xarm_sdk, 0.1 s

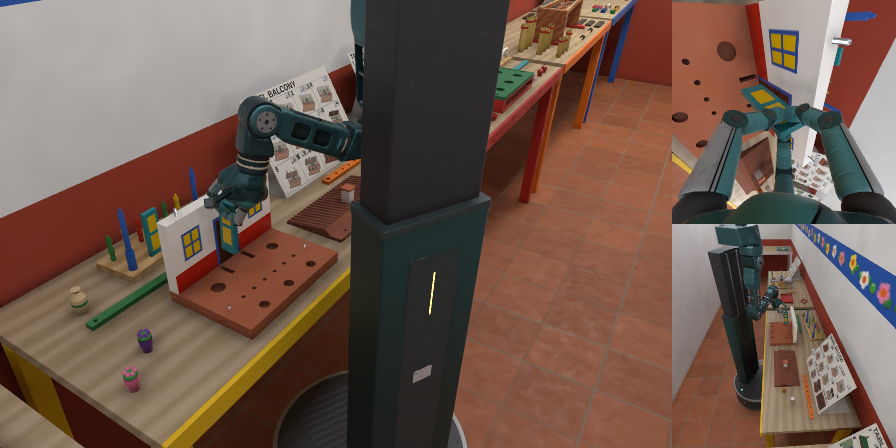R 177 269 199, 60 20 -77, 80 -16 58, 4, tips 0 -7 149, 6 4 150, -15 9 153. Base. Camera -789 553 774, 74 -42 -53, -49 -87 0
arm.set_servo_cartesian([176.6, 269.2, 199.2, 143.2, -14.7, 89.7])
arm.set_gripper_position(23)
arm.move_thumb(0.0, -6.7, 149.0)
arm.move_index(6.1, 3.5, 149.6)
arm.move_middle(-14.9, 8.6, 152.6)
base.move(0.0, 0.0, 0.0)

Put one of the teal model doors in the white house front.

arm.set_servo_cartesian([187.6, 272.2, 171.7, 146.6, -13.4, 90.8])
arm.set_gripper_position(18)
arm.move_thumb(0.0, 5.2, 142.2)
arm.move_index(-11.4, -6.2, 137.0)
arm.move_middle(10.1, -6.4, 135.8)
